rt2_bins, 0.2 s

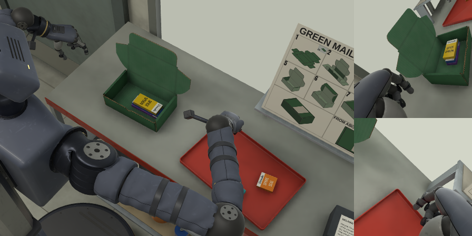R 496 -345 122, 0 0 -100, 99 16 0, 48, tips 15 3 125, 15 90 126, 7 43 74, -10 41 66, -21 39 59. L 445 243 170, 12 -12 -99, -69 70 -17, 41, tips 15 -9 125, 15 -85 125, 6 -44 74, -10 -40 66, -21 -39 59. Base. Camera -230 -676 1370, 46 32 -83, 58 -81 1

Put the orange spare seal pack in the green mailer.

0 128 90 126 128 128 132 121 128 128 128 128 128 128 128 128 128 128 128 128 128 128 128 128 128 128 128 128 128 146 128 128 128 128 128 128 128 128 128 128 128 128 128 128 128 128 128 128
